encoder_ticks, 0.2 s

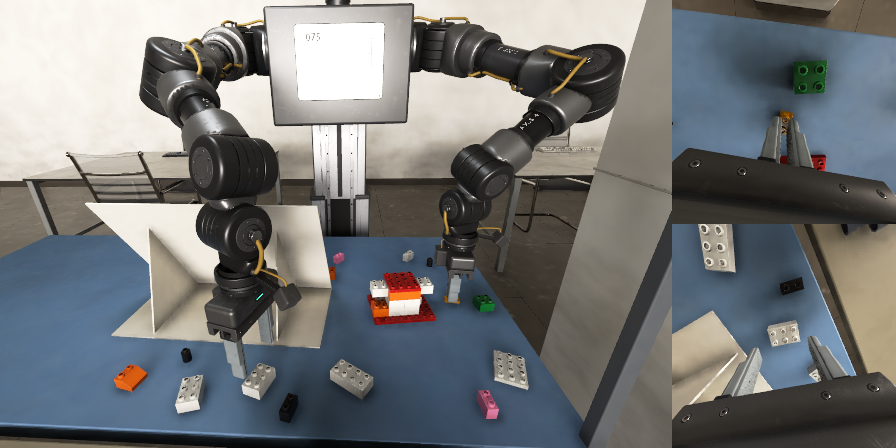R joints 80 5 -118 50 -61 10 -109, 621 -155 70, 0 0 -100, 93 -36 0, 62. L joints 76 30 -123 103 -53 -21 59, 416 233 18, 0 0 -100, 98 -20 0, 9. Torso joints 857. Base. Camera 996 -26 436, -92 1 -38, 2 100 -2
2956,2109,705,2615,1356,2161,807,62,2908,2384,651,3219,1446,1812,2715,9,857,0,0,2048

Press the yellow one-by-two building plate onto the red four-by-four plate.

2956,2108,705,2613,1356,2162,806,62,2907,2384,651,3216,1447,1813,2713,6,857,0,0,2048
